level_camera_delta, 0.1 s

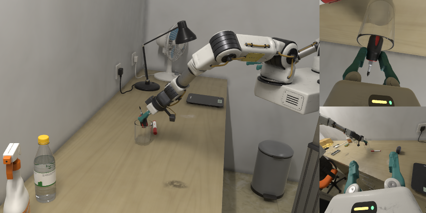R 514 390 1744, -93 7 -37, -37 -2 93, 72. L -25 573 1384, -59 75 29, -43 0 -90, 26. Camera 691, 3 35 94, 100 -8 0

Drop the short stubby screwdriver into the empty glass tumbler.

R500500500500500500500 L500506500500500500511
